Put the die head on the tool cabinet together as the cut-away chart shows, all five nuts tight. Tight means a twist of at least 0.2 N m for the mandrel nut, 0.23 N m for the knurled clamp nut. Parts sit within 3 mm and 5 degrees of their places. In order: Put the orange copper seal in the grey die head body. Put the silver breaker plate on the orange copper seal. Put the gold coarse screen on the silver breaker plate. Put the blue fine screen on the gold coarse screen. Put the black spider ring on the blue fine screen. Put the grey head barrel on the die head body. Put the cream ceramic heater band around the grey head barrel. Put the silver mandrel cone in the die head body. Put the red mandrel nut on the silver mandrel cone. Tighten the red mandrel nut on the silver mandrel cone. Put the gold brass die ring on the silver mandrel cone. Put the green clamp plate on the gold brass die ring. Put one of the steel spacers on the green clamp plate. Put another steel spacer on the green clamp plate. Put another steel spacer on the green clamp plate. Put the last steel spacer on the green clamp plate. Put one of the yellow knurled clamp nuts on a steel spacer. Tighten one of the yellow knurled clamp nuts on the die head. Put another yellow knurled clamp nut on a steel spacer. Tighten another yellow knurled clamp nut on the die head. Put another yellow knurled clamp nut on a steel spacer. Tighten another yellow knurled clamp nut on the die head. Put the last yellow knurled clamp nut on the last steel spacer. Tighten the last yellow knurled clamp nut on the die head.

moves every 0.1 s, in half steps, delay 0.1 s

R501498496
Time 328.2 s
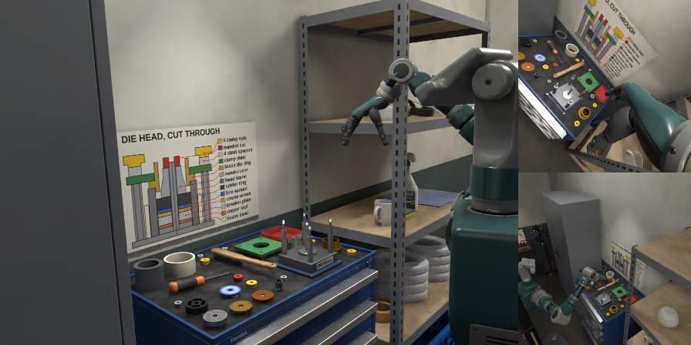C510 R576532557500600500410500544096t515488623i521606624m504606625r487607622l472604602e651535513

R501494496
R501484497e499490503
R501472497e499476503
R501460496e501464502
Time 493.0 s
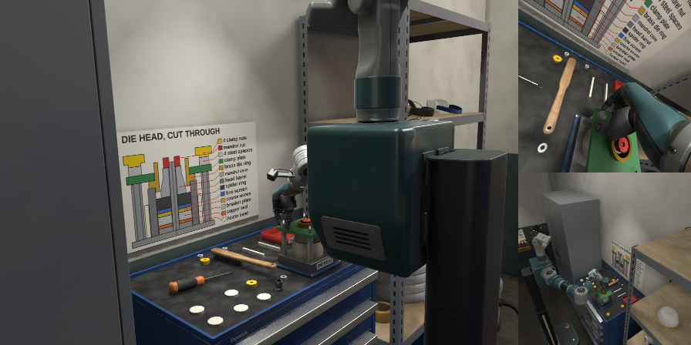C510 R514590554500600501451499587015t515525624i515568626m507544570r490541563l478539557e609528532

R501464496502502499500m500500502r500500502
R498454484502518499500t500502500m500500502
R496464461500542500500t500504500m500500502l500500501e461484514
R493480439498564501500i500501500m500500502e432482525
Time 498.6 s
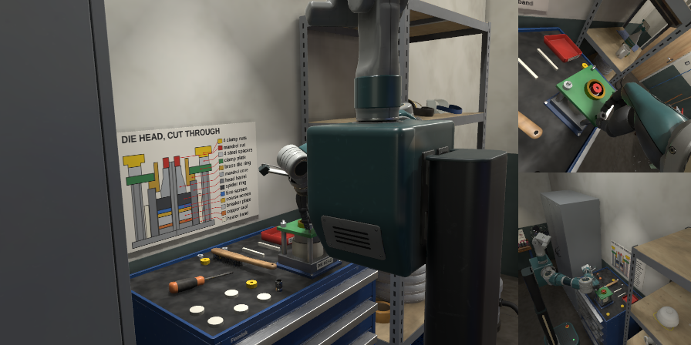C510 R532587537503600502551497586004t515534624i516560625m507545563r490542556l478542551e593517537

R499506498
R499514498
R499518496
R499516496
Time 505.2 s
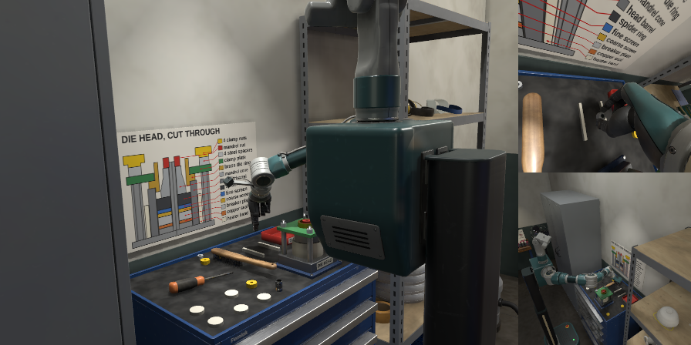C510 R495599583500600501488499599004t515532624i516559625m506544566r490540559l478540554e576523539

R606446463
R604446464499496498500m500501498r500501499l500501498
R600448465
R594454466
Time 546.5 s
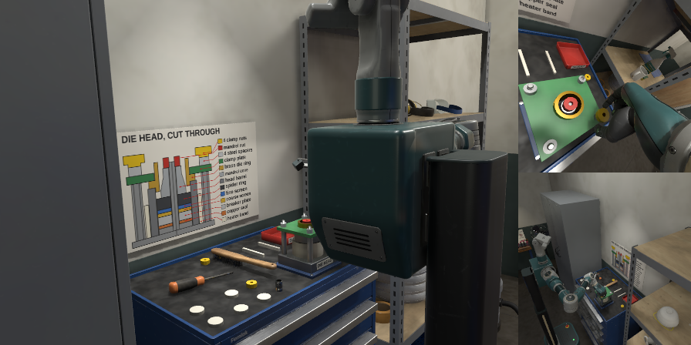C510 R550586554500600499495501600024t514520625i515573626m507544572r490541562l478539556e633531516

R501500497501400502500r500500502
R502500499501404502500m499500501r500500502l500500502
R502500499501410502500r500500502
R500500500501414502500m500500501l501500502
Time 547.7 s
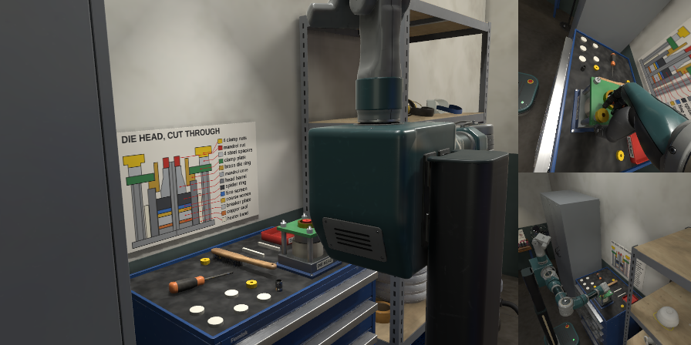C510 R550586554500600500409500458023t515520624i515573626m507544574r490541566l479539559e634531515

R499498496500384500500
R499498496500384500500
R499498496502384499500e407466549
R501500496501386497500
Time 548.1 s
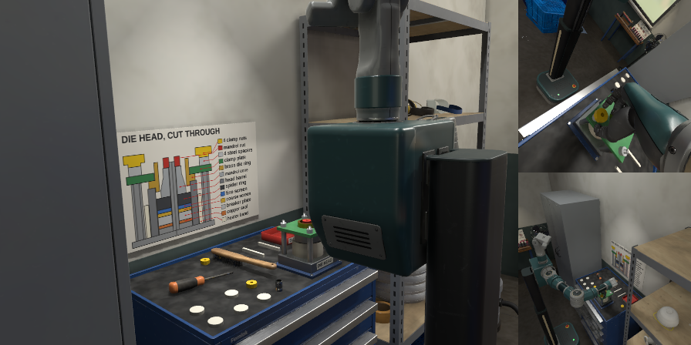C510 R549587554499600500480500402023t515520624i515573626m507544574r490541566l479539559e613525530

R503496497501386497500
R504500494501384497500e438488523
R503498497501396497500t500504500i500495500
R501496497501436497500t500505500i500494500
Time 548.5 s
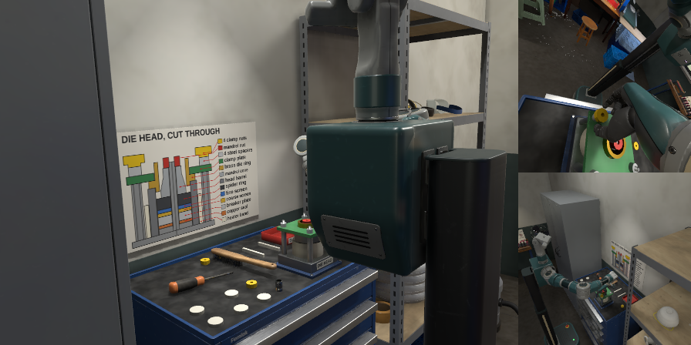C510 R549586554499600499549500413023t515520624i515573626m507544574r490541566l479539559e603521534

R501498497501472497500t500505500i500494500
R501500497t500505500i500493500
Rt500504500
Rt500501499i500496499
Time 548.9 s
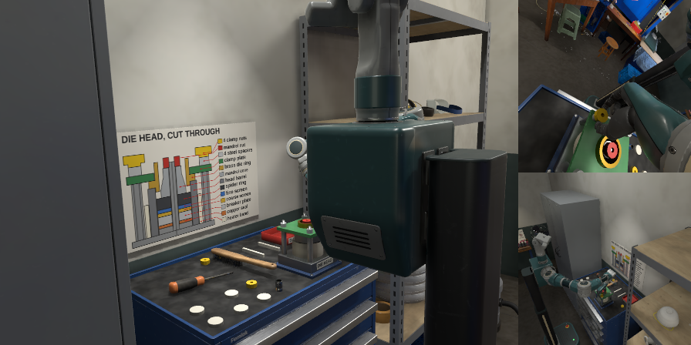C510 R550586554500600499566500425014t515526625i515567626m507544574r490541566l479539559e600520535

Rt501510497i502488496m500500499r500500499l500500499
Rt502517495i503481494m500500497r500500497l500500497
Rt502522493i504477492
R499498498502532499500t502522493m500500497r500500497l501500497
R499500498502578499500i504477492m500500497r500500497l501501498e523506494
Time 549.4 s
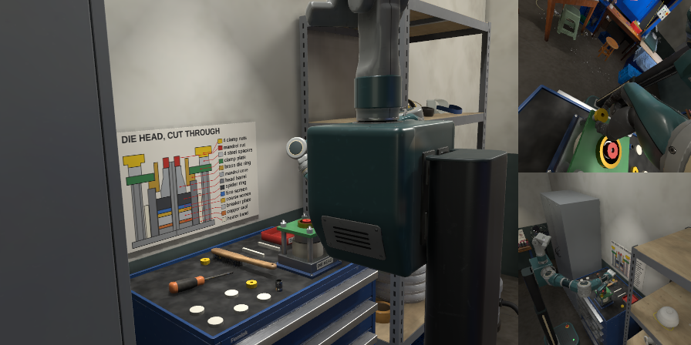C510 R550586554500600500566500425012t515527624i515565625m507544572r490541563l479539557e599520535

R499500498501608502500m500500497l501501498
R501498497501614502500m500500497r500500497l500500498
R501498497501614502500
R501500497500614500500t503521494m500500497r500501497l500500498
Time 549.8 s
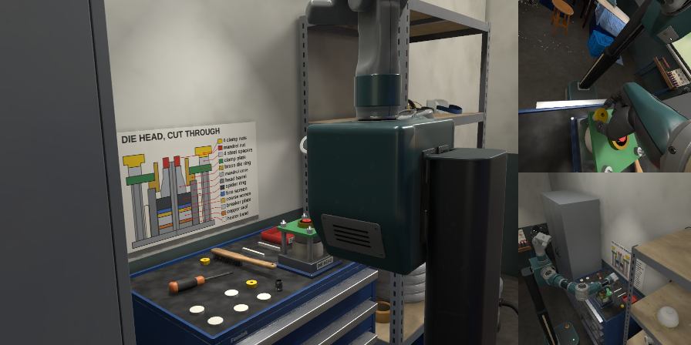C510 R550586554500600500505500400012t514528624i516565626m507544568r490541560l479540554e608523532

R501500497500616500500
R501500497501616502500m500500497r500501498l500501498
R503500497501616502500
R502500495501614502500i503479492m500501498r499501499l500501499e582532427
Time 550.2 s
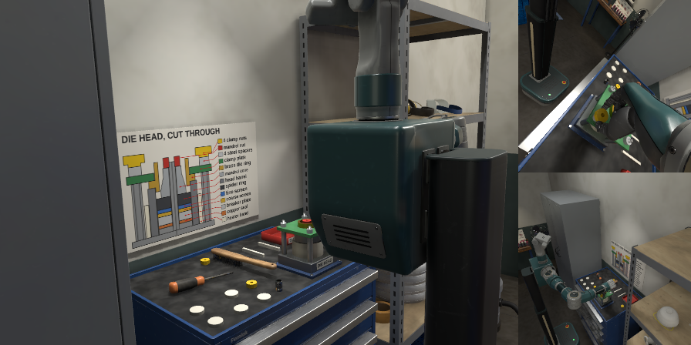C510 R549586555501600500430500428012t514528624i516565625m507544565r490542557l479540552e625527523

R502500495500610500500t504520494r499501499l500501499
R501500496502606499500e556530437
R501500496503598501500
R500500494503592501500
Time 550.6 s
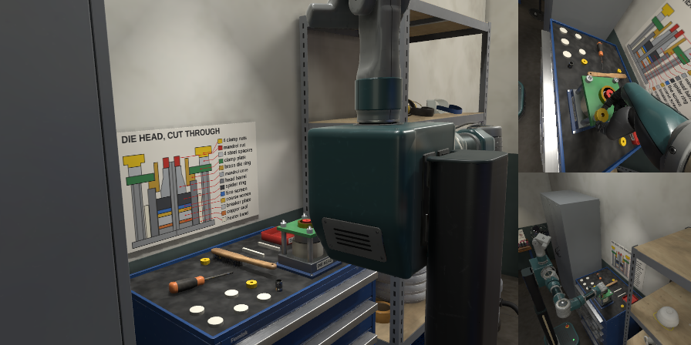C510 R550586555501600500400501509012t515528624i515565625m507545563r490542556l478542551e641533507

R500500494500588500500t503521493i504478492r500501500e521510471
R499500492500584500500
R499502492502584499500
R497500492502586499500
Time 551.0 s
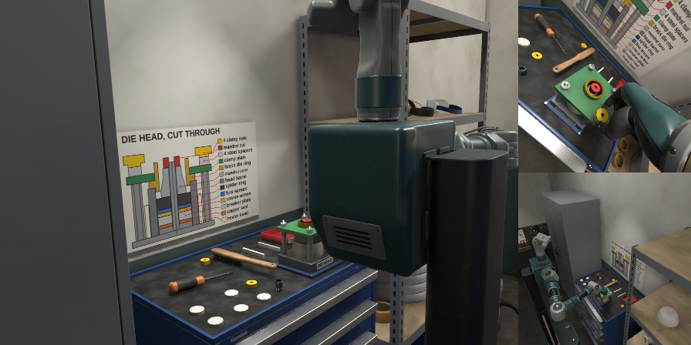C510 R550586555500600499420501560012t515528624i516565625m507545563r490543556l478542551e643534504

R497500492502592499500
R498500494500596500500
R496500495499604498500
R496500495499610498500
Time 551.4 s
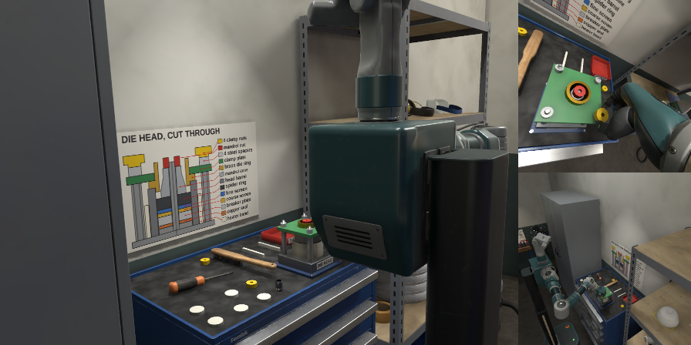C510 R550586555499600499472500596012t514528624i517566625m507545563r490543556l478542551e638532511

R494500496501614497500
R497500497501614497500t505521493i502477492e396470570
R497500497499614498500
R497500497499614498500
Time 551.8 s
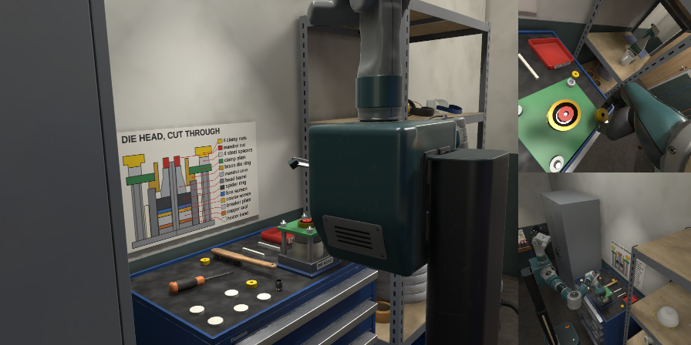C510 R550586554499600500550501587012t514528624i516565625m507545563r490543556l478542551e619526526

R497500497499616496500e423486534
R499500498499614498500t504519494i503479493
R497498499499584498500t501509498i501490498e462494514
R499500498499542498500t499500500i501500500
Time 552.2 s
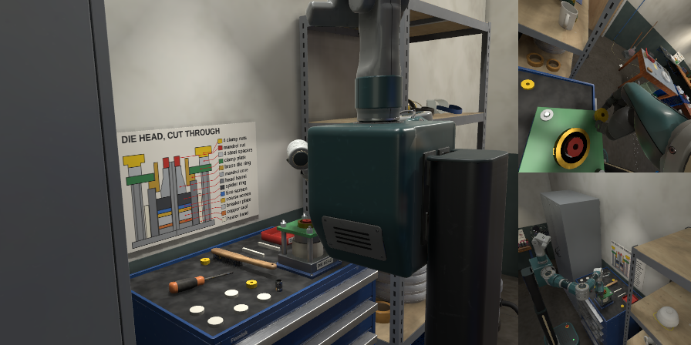C510 R550586554499600500598501522012t515528624i515566625m507545563r490543556l478542551e603523534

R499500498500482500500t500499500i500501500
R499500496500426500500t501498500i500501500
R501498496500394500500t501498500i500501500e550498480
R501498496500386500500t500496500i500503500
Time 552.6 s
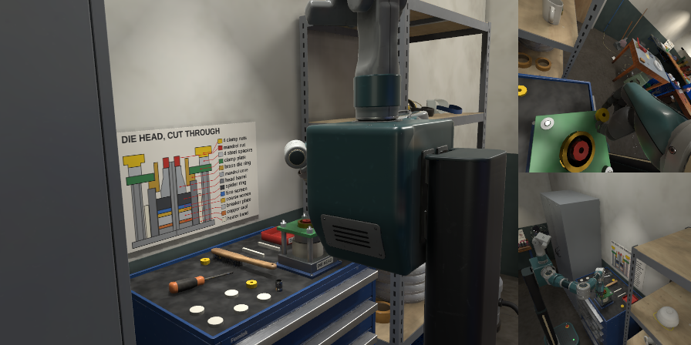C510 R549587555500600500596500528015t515527624i515569626m507545563r490543556l478542551e604523534

R501498496501386502500t500495500i500505499m500499505r500498503l500499503
R501498496503386501500t500495500m500499506r500499503
R499498496503386501500i500502500m500500506r500498506l501498506
R499498496502386499500m499500506r500500504l501499503
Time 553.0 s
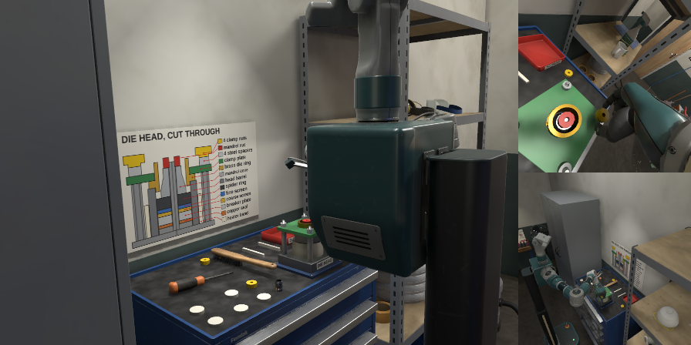C510 R550587554500600499535501594022t515521624i515573625m507544568r490542559l478540553e625527522

R501500497500388500500m499500505r500500504
R501500497501392502500m500500502r500500502l500500502
R501498497501400504500m500500502r500500502l500500503e559530429
R501498497501408502500r500500502l500500502
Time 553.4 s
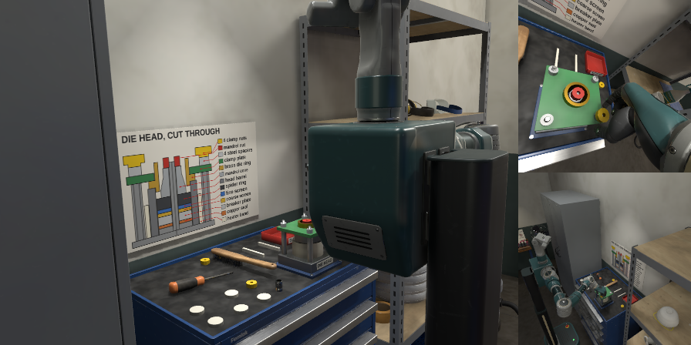C510 R550587554501600499458501591024t515520624i515574625m506544573r490541564l478539557e641533508

R499498498499414503500l500500502
R500500500499416503500r500499501l501500501
R500498500499416503500
R500498500501416502500
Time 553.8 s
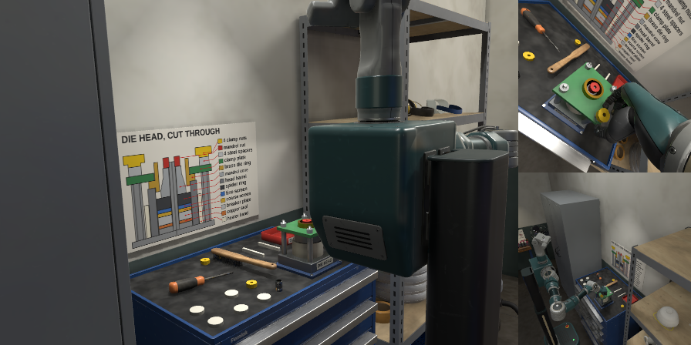C510 R550587554501600500417501555023t515520624i515574625m506543574r490541565l478539559e643534504

R497498499501412502500
R497498499500406500500
R499498498500398500500
R499500496500390500500
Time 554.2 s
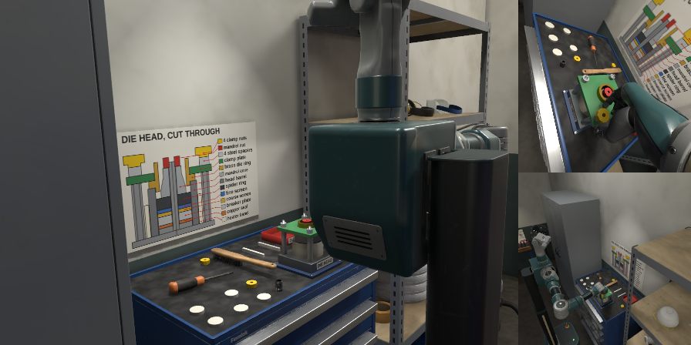C510 R550587554501600500401501486024t515520624i515574625m506544574r490540566l479539559e636531513

R499500496498386501500
R497498497500386500500
R499498496500386500500
R501498496499386498500e407470553
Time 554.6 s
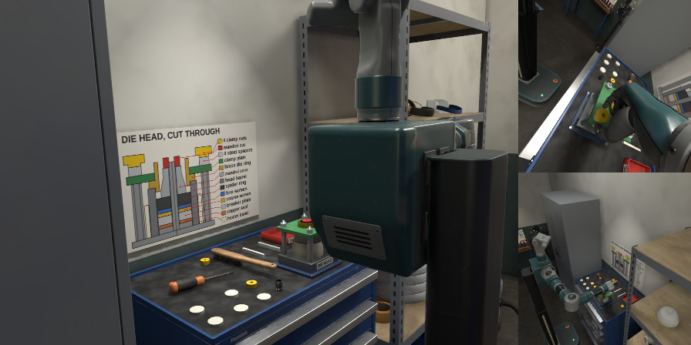C510 R550587555499600500434500425024t515520624i515574625m506544574r490540566l479539559e624527523

R501500497501384497500
R501498497502384499500e418476537
R502500495501386497500
R501498497501386497500i500498500e443484519
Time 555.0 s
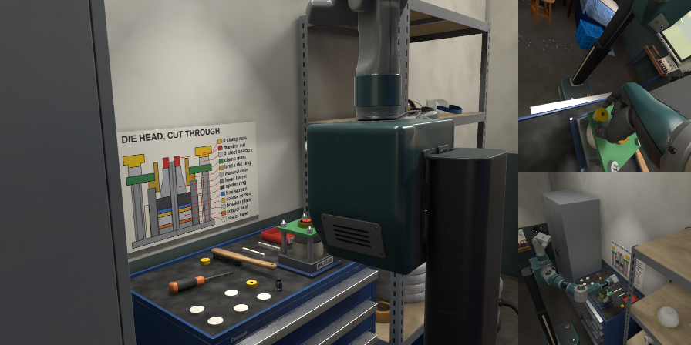C510 R549587554499600500511500401024t515520624i515574625m506544574r490540566l479539559e607522533

R501498496501414497500t500506501i500494500
R501498497501456497500t500510501
R501500497501486497500t500506500i500494500
R501500497t500505500i500494500
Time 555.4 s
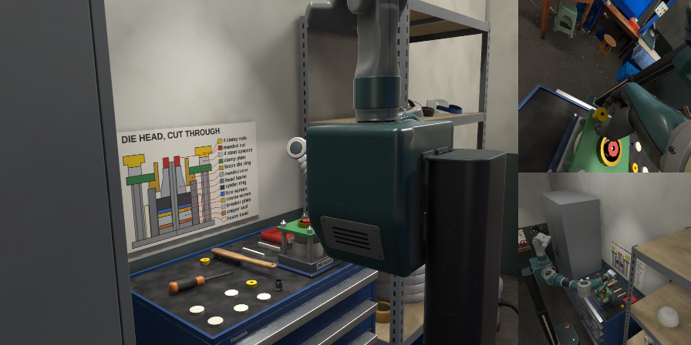C510 R549587554499600499564500424017t515525625i515569626m506544574r490540566l479539559e600520535

Rt501505499i501494499
R499500498502500499500t502512497i502489497m500500497r500500498l500500498
Rt502516495i503484495r500500497
R501500497500532500500t502516495m500500497r500500497l501500497
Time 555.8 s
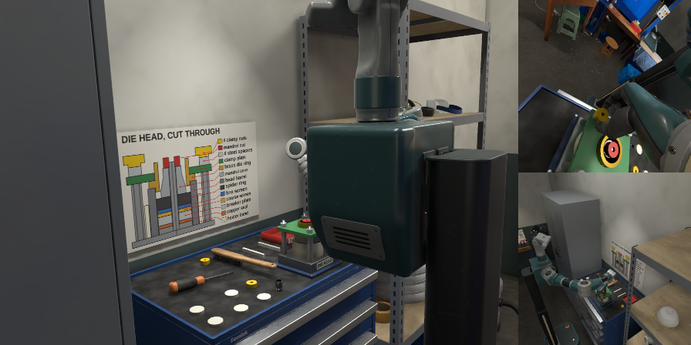C510 R549587554500600500566500425013t515528625i515568626m506544573r490540565l479539559e599520535

R501498497500578500500t502517495i502481494m500500497r500500497
R504498499500606500500t503520494i503479493m500500497r500500497l501500498e544512486
R503498497501614502500t504521493i503478492m500500497r500500497l500500498
R502498495502616499500m500500497r500500497l500500498
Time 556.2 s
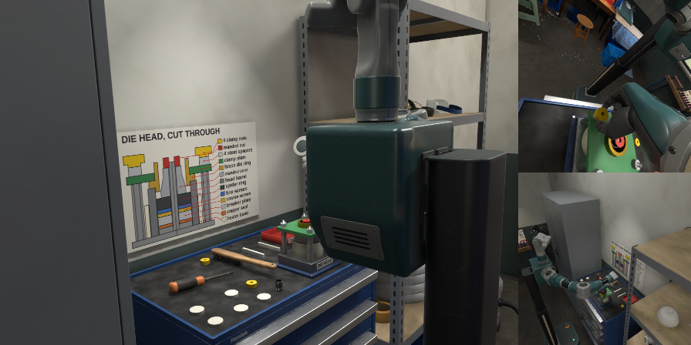C510 R549587555500600500527500404011t513529624i516567625m506544569r490540561l479539556e604522534

R505498496500618500500m500500497l500500498
R502498495500616500500i502480493m500500497r500501497l500501498
R502498495501616502500
R502498495501616502500t507522492m500501498l500501498
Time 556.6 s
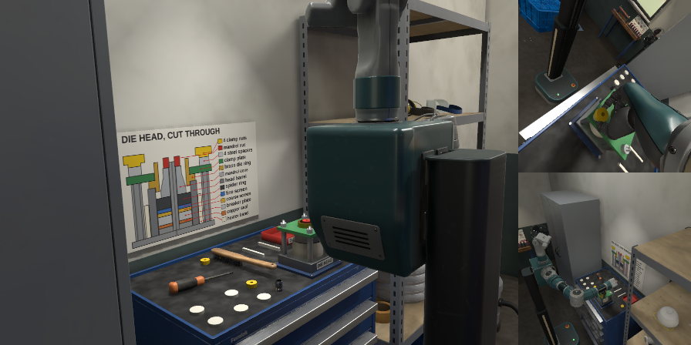C510 R549587555501600500447500415011t513529624i516566625m506544565r490540558l479540553e620526526

R502498495501616502500
R502498493501612502500t506522493r500501499l500501499e568528430
R502498493501606502500
R499498492501600502500e541522449
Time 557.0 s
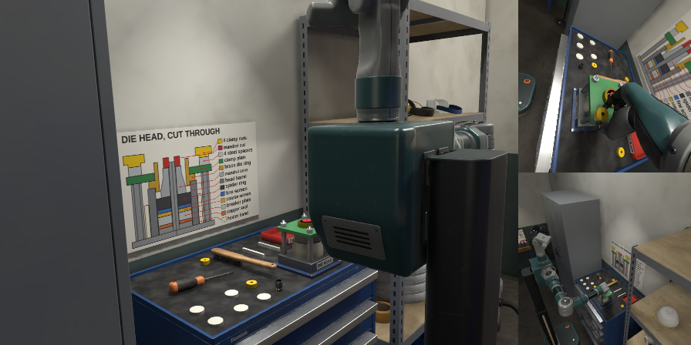C510 R550587555501600500402501481011t514529624i515566625m506545563r490541557l478541551e637531513

R499498492501592502500t505521493m500500499r499502499e532514459
R498498494501588502500e518508474
R497498492500586500500
R497498492500586500500
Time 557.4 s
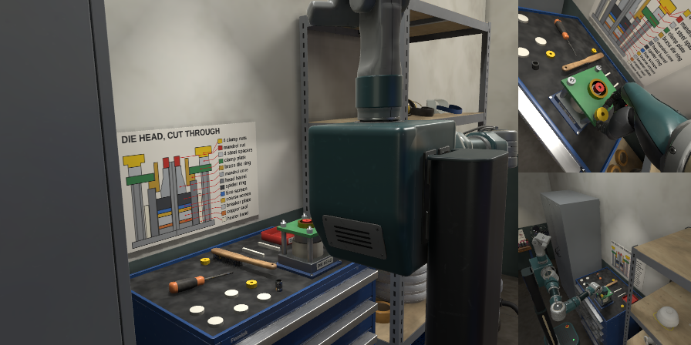C510 R550587555500600500411500546011t514529624i515566625m506545563r490543556l478542551e643534504

R495498493500586500500
R495498493500592500500
R496498495500598500500
R494498496502604499500
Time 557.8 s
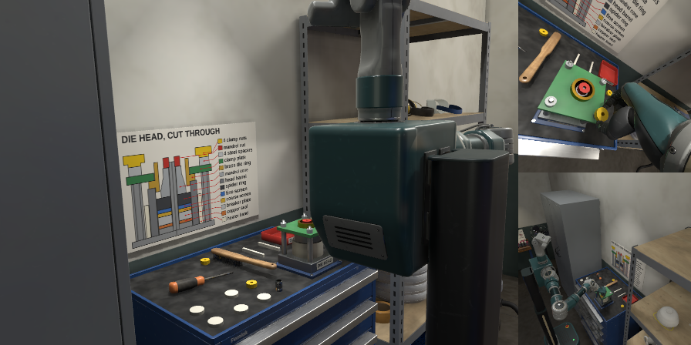C510 R550587555500600499456501590011t514529624i515566625m506545562r490543556l478542551e640532508

R494498496502610499500
R495498498502614499500e405472577
R495500498500616500500
R496498499499616498500e400474558
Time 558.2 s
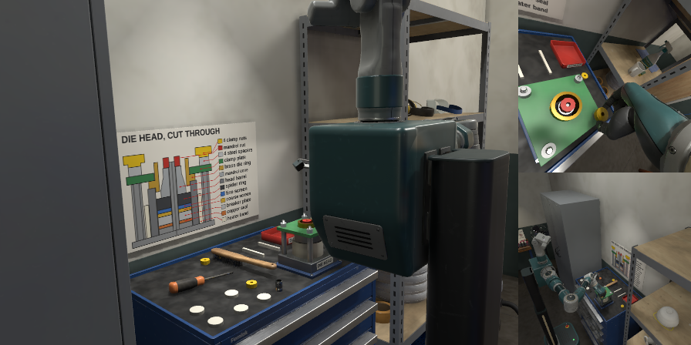C510 R550587554499600499531501595011t514529624i515566625m506545562r490543556l478542551e625527523

R496498499499616498500
R496498501501616497500t507521493
R496500501501614497500t506519494i503482494e439494525
R496498501499584498500t503509498i501492498
